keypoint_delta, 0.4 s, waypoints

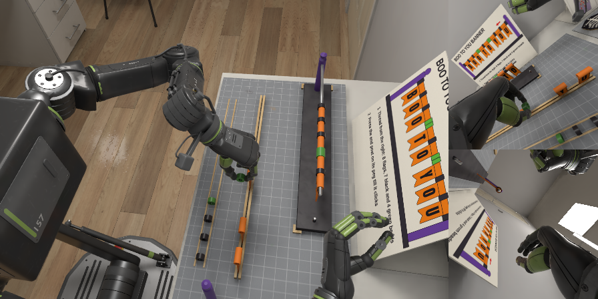R 220 606 257, 91 -11 40, -41 -27 87, 6, tips 15 36 124, 21 58 125, 4 58 125, -13 58 122, -28 60 109. L -14 714 442, -1 100 0, -99 -1 16, 6, tips 15 -31 124, 16 -60 125, 6 -45 63, -10 -42 56, -22 -42 51. Base. Camera 844, -6 81 59, 100 7 0

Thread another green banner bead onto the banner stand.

R500500499501501497498498505i500499500m500500500r500500500l500500500 L604495433508499498496499500t501488496i501511496m500500500r500500501l500500500 B500500500
